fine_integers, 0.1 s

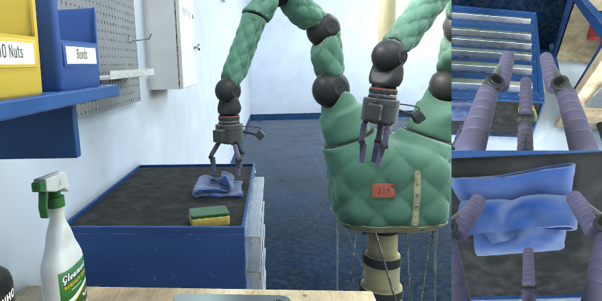R 171 -498 68, 1 0 -100, 86 50 1, 89. L 399 -131 151, 0 -13 -99, 85 53 -7, 32. Camera 1480 -368 388, -98 -11 -19, -10 99 -4
17083,-49779,6782,15600,27152,57,8925,39934,-13098,15113,14882,26916,-1792,3237

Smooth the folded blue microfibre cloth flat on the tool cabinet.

16709,-49767,4400,15694,27176,-6,8925,39933,-13102,15110,14886,26915,-1786,3236
